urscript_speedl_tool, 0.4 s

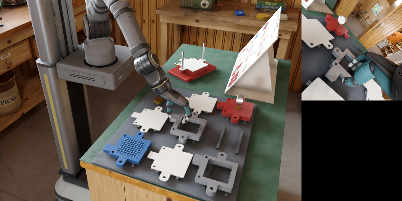R 88 604 814, 0 100 0, 92 0 -39, 34, tips 13 16 105, 18 63 106, 4 63 106. Base. Camera 657, 0 55 84, 100 1 0

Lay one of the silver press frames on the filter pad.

speedl(in_tool([0.003, 0.002, 0.037, 0.00, 0.00, 0.00]), a=5)
rq_move(146)
set_thumb([0.000, 0.000, 0.000])
set_index([0.000, 0.000, 0.000])
set_middle([0.000, 0.000, 0.000])
set_base([0.000, 0.000, 0.000])
